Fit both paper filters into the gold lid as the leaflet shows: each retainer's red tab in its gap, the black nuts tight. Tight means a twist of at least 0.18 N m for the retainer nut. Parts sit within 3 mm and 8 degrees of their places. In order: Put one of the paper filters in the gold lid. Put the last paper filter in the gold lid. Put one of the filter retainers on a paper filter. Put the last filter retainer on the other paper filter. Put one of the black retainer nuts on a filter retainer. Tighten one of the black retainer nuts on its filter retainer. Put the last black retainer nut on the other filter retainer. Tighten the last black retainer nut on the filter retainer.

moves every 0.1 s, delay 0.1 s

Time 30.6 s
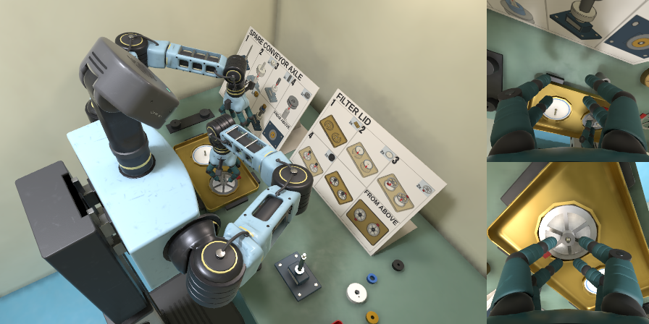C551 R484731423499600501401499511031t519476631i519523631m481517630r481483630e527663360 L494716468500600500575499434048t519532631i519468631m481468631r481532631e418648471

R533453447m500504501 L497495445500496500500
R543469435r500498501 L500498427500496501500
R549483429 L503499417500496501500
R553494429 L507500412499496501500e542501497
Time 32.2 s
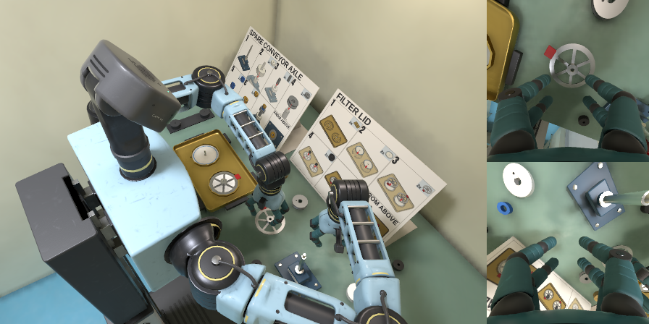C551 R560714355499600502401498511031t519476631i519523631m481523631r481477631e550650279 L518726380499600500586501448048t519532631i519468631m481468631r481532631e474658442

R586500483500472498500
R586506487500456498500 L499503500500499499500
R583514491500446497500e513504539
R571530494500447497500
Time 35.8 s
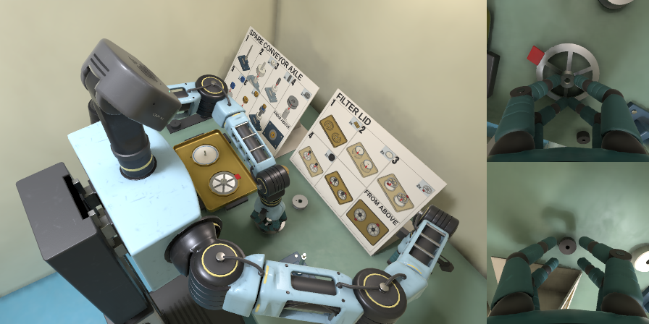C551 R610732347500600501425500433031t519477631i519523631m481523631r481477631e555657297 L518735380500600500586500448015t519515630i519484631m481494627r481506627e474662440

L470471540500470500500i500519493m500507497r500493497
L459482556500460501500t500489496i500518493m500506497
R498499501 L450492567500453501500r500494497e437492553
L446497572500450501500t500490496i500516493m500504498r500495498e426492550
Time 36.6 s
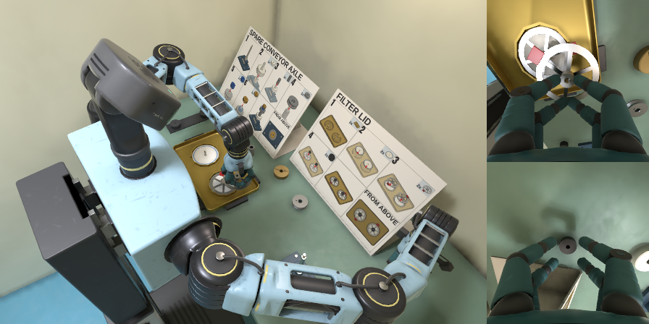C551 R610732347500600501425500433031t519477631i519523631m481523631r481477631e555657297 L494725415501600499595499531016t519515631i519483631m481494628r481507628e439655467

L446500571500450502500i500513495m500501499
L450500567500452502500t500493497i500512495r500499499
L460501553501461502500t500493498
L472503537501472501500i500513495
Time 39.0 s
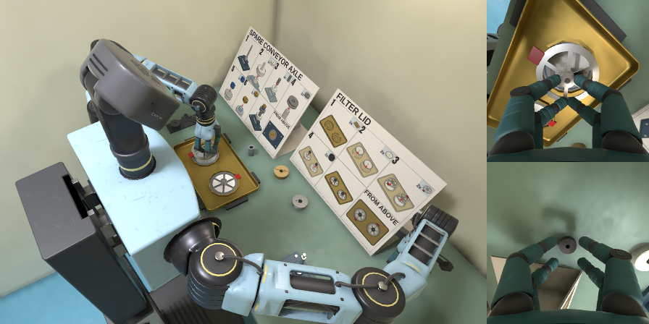C551 R610732347500600501425500433031t519477631i519523631m481523631r481477631e555657297 L470729449500600500542500591016t519515631i519483631m481493628r481507628e398652467

L499509500500500502500
L499512499
L499516499
L499515499
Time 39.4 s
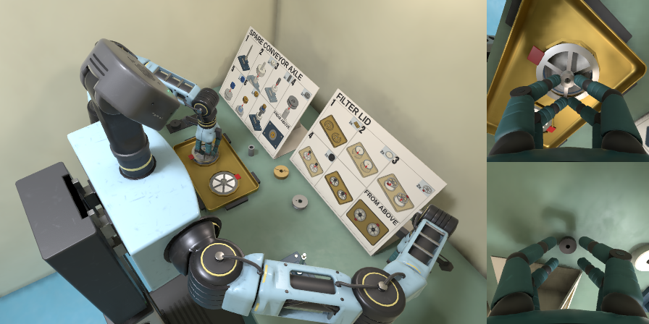C551 R610732347500600501425500433031t519477631i519523631m481523631r481477631e555657297 L470732449497600500542501591016t519515631i519483631m481493628r481507628e400653468

L499512500
L499507499
L499503500
hold
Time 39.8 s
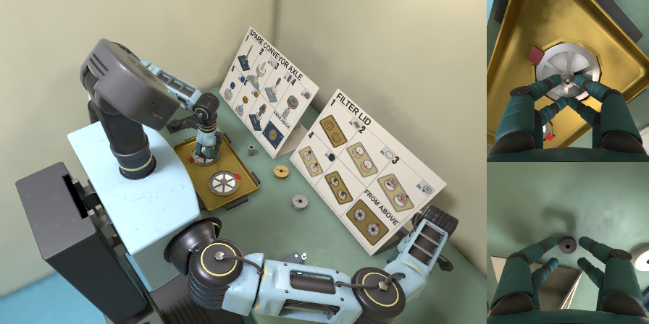C551 R610732347500600501425500433031t519477631i519523631m481523631r481477631e555657297 L470736449497600500542501591016t519515631i519483631m481493628r481507628e402654468

hold
Lt500496498i500508497r500498499
Lt500501500i500501500m500499500r500499500
Lt500502500i500498500m500498500r500502500
L499498499t500504500i500496500m500496500r500505500
L499491499t500507500i500493500m500490501r500511501
L500482498t500507500m500489502r500512502
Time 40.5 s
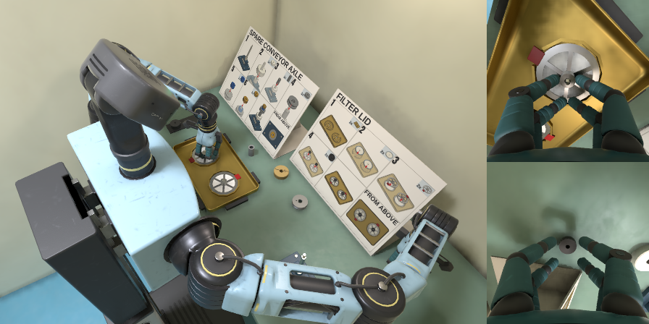C551 R610732347500600501425500433031t519477631i519523631m481523631r481477631e555657297 L470736449497600500542501591022t519519631i519481631m481491628r481509628e402654468

L503472491t500504501i500497500m500489503r500510503
L507468480t500501500r500507502
L515475461500499499500m500495501
L522485444500498499500m500497501r500503501e546501508
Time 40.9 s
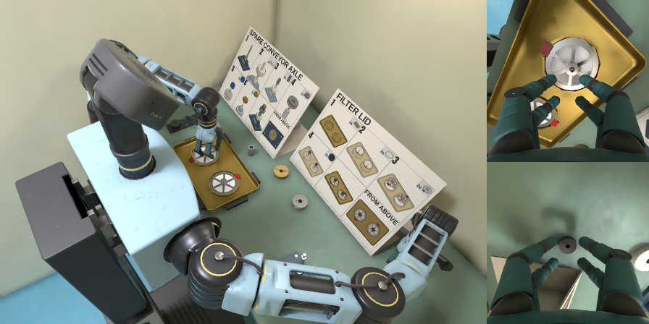C551 R610732347500600501425500433031t519477631i519523631m481523631r481477631e555657297 L471727445498600500542501591031t519524631i519476631m481479631r481521631e401653468

L527494430
L529498424500498500500
L530500421500497500500r500501500
L530500420e589514483
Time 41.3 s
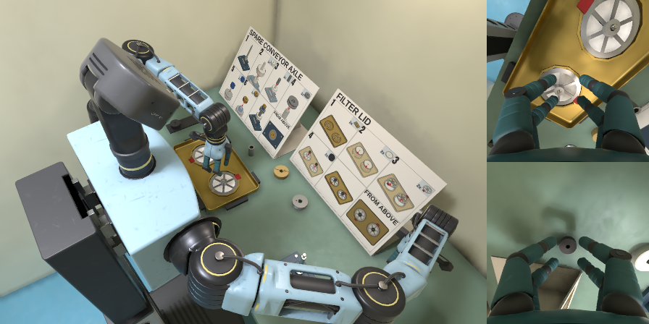C551 R610732347500600500425500433031t519477631i519523631m481523631r481477631e555657297 L480725423498600501540500592031t519523631i519476631m481477631r481523631e419654470

L531500419499497499500
L531500419
L531500419499498498500
L530499420499498498500
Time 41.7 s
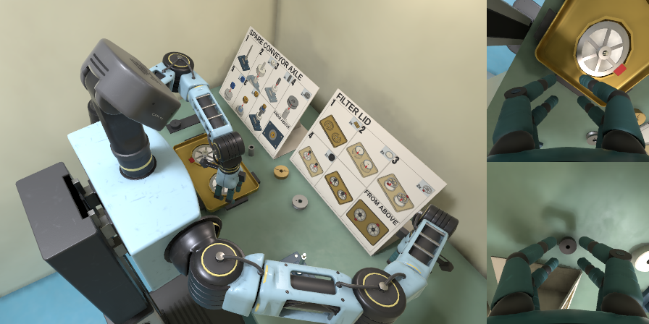C551 R610732347500600501425500433031t519477631i519523631m481523631r481477631e555657297 L490725396498600501537499593031t519523631i519476631m481477631r481523631e449659462

L530499420499497498500
L530499420
L530500421499497498500
L528500424
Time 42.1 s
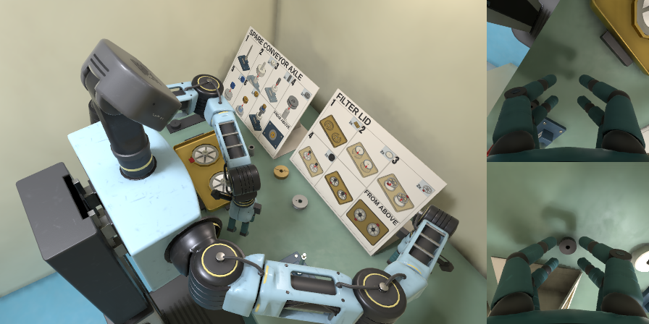C551 R610732347500600501425500433031t519477631i519523631m481523631r481477631e555657297 L501725370499600502534499594031t519523631i519476631m481477631r481523631e471664443

L523505436499498498500
L517509452
L510516472
L505519487
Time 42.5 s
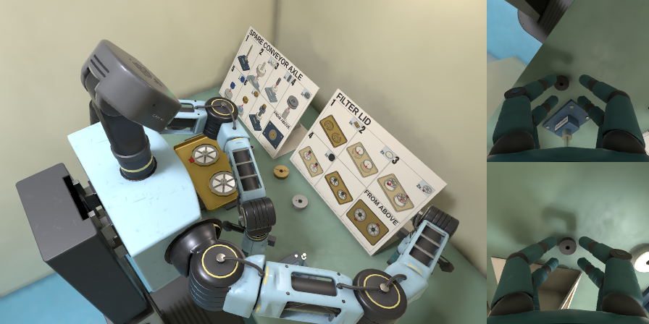C551 R610732347500600501425500433031t519477631i519523631m481523631r481477631e555657297 L508727349499600502532499595031t519523631i519476631m481477631r481523631e482667422

L501516497
hold
hold
hold
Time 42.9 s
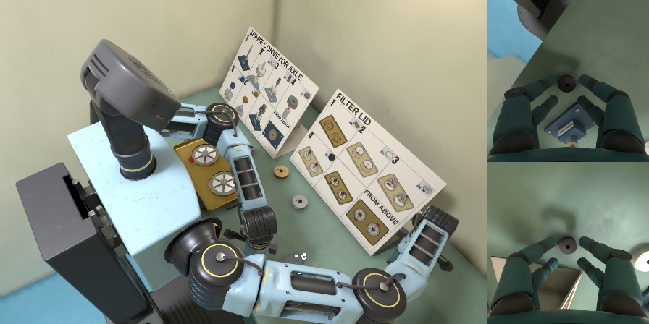C551 R610732347500600501425500433031t519477631i519523631m481523631r481477631e555657297 L509732347500600501532499595031t519523631i519476631m481477631r481523631e482669418

hold
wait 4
L498511500499499500500t500495500i500506500m500505500r500495500
L498521500
L498520500i500506500m500505500r500495500
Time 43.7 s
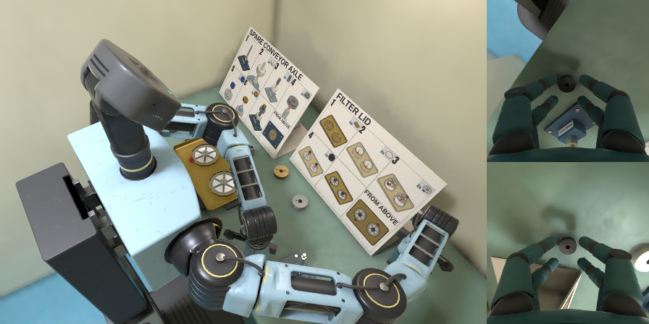C551 R610732347500600501425500433031t519477631i519523631m481523631r481477631e555657297 L509732347501600501532499595029t519523631i519477631m481478631r481522631e482669418

L498512500t500495500i500506500m500505500r500495500
Lt500495500i500506500m500505500r500495500
Li500506500m500505500r500495500
Lt500495500i500506500m500505500r500495500
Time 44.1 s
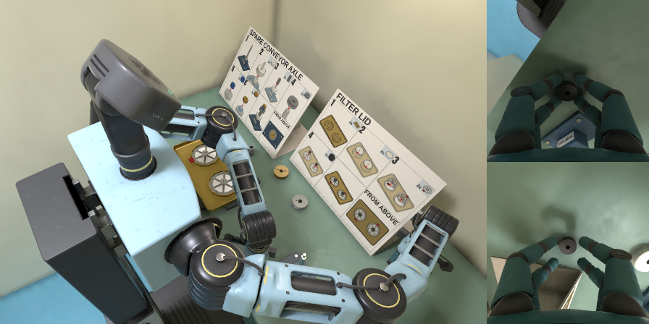C551 R610732347500600501425500433031t519477631i519523631m481523631r481477631e555657297 L509738347500600500531500595015t519516631i519484631m481484631r481516631e481672418

Lt500495500i500506500m500505500r500495500
Li500506500m500505500r500495500
Lt500495500i500501500m500506500r500500499
Lt500499500i500502499m500501499r500499499
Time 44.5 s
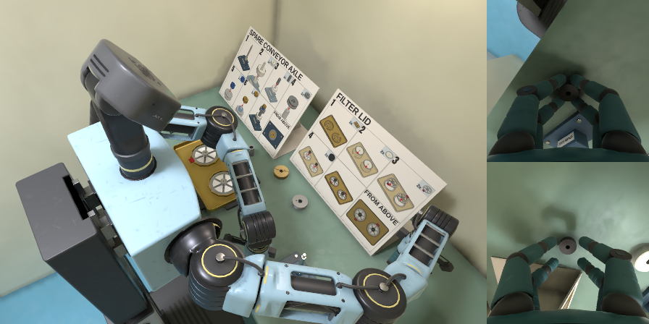C551 R610732347500600501425500433031t519477631i519523631m481523631r481477631e555657297 L509738347500600500531500595005t519511631i519490632m481489631r481512631e481672418

L499499501t500496498i500508496m500507497r500492497
L499491501t500493496i500514493m500512493r500486494
L498481502t500490495i500518491m500516492r500482492
L494469511r500484493
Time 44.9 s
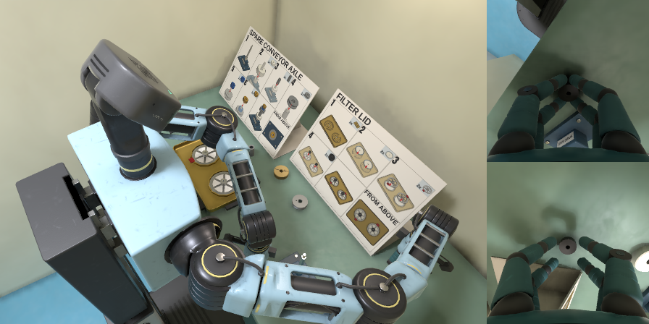C551 R610732347500600501425500433031t519477631i519523631m481523631r481477631e555657297 L509737347500600500531500595000t519509630i519492631m481492631r481510631e481671418

L488464524i500515493
L479470545500500501500
L472481563
L466492575500500501500
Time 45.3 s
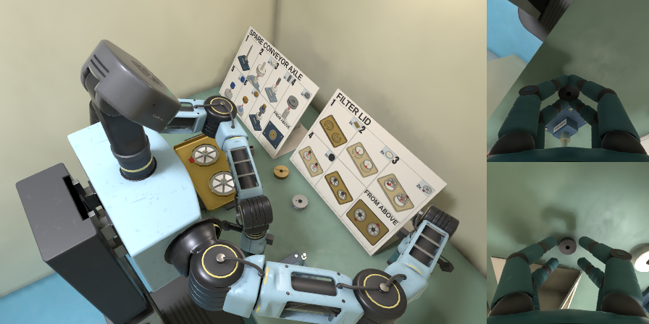C551 R610732347500600501425500433031t519477631i519523631m481523631r481477631e555657297 L506727354501600500532500595000t519506629i519495630m481495629r481508630e480667426

L463498581e451488571
L462500582
L462500582
L462499582501496501500
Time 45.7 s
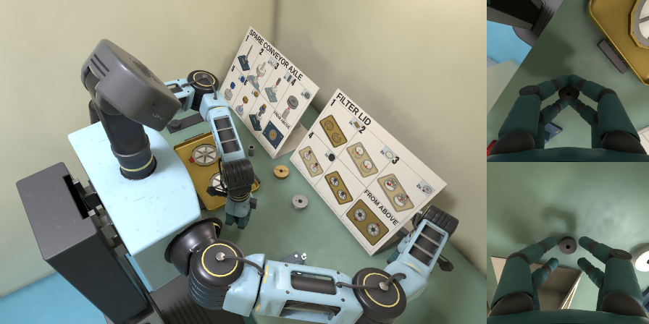C551 R610732347500600501425500433031t519477631i519523631m481523631r481477631e555657297 L496725379501600499532501595000t519506629i519495630m481495629r481508630e465663450

L462500582501490501500
L462500583501475501500
L462500583501459501500e403484523
L462500583501446501500e402484511
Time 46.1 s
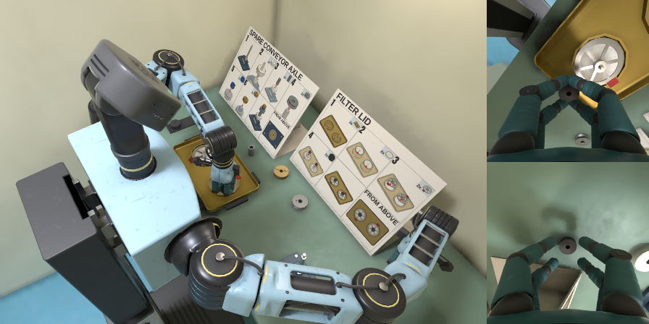C551 R610732347500600501425500433031t519477631i519523631m481523631r481477631e555657297 L484725407501600499522501598000t519506629i519495630m481495629r481508630e437659467

L463500582500438501500e408484499
L464500580500436501500e417486490
L466500574500438501500
L473501559501449501500
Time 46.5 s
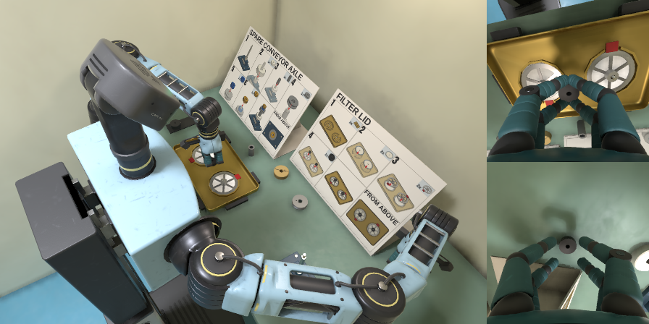C551 R610732347500600501425500433031t519477631i519523631m481523631r481477631e555657297 L473725434501600499458502591000t519506629i519495630m481495629r481508630e405654469

L480504540501463501500
L489508522501479501500
L495512510
L498510502
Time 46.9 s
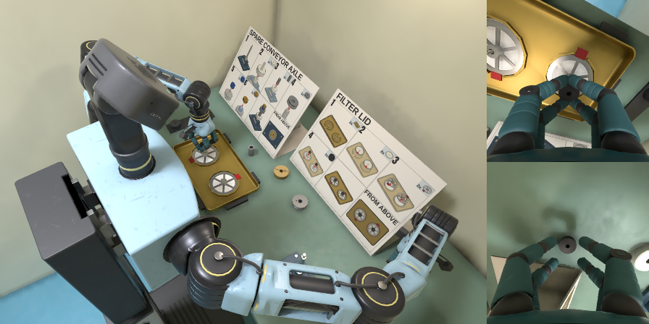C551 R610732347500600501425500433031t519477631i519523631m481523631r481477631e555657297 L465726450501600499421501561000t519506629i519495630m481495629r481508630e392652465

hold
L499501499
hold
hold
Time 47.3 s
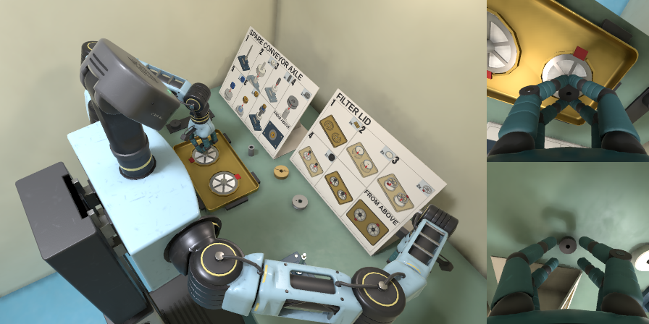C551 R610732347500600501425500433031t519477631i519523631m481523631r481477631e555657297 L465729451500600500419500559000t519506629i519495630m481495629r481508630e393652465

hold
hold
hold
L500499499
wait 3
L500503498
L500507498
L500508498
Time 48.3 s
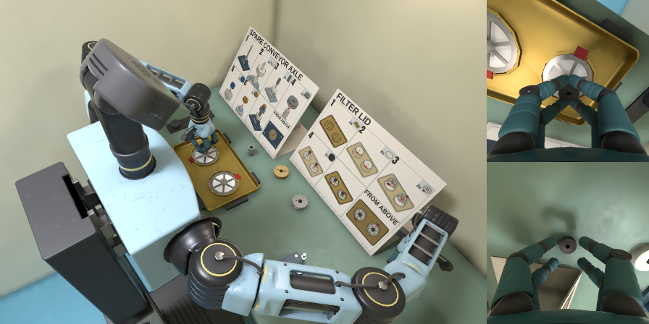C551 R610732347500600501425500433031t519477631i519523631m481523631r481477631e555657297 L465729451500600500419500559000t519506629i519495630m481495629r481508630e393652465

L500508498
L500507498
L499506499501504500500
L499504499501525500500
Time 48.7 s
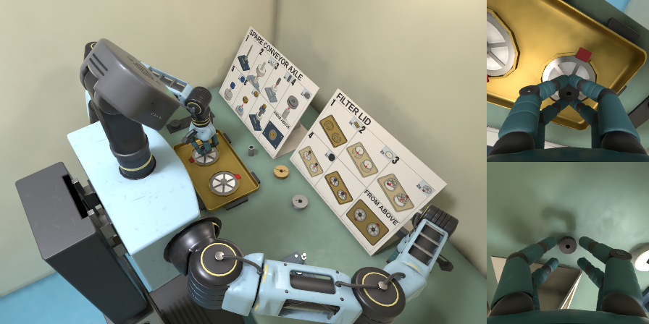C551 R610732347500600501425500433031t519477631i519523631m481523631r481477631e555657297 L466732450500600500419500559000t519507629i519495630m481495629r481508630e394653466

L499502499500549500500
L499501499500567500500
L498501499500575500500
L498501499500577500500
